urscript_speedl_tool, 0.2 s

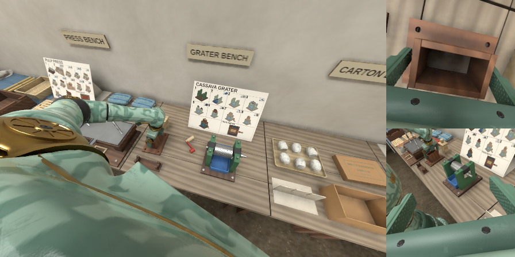R 426 306 6, -65 35 68, 73 5 68, 110. L -234 636 431, -30 95 7, 23 0 97, 110. Base. Camera 1454, 0 79 62, 100 0 0

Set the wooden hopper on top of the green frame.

speedl(in_tool([0.000, 0.000, 0.000, 0.00, 0.00, 0.00]), a=5) # right
rq_move(0) # right
speedl(in_tool([-0.001, 0.002, 0.001, 0.00, 0.00, 0.00]), a=5) # left
rq_move(0) # left
set_base([0.000, 0.000, 0.00])
